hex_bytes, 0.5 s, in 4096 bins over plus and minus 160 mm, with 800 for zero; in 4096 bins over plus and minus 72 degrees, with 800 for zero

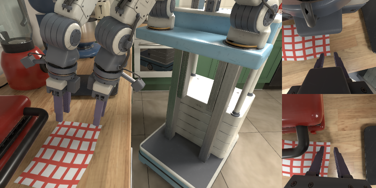R -231 326 385, -24 97 3, 13 0 99, 31. L -120 327 370, -27 96 4, 13 0 99, 31. Camera 367, 0 55 83, 100 -1 0

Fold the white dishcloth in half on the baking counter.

8027FB8838008008009DC7FE7F387E8037FA7FE9E2
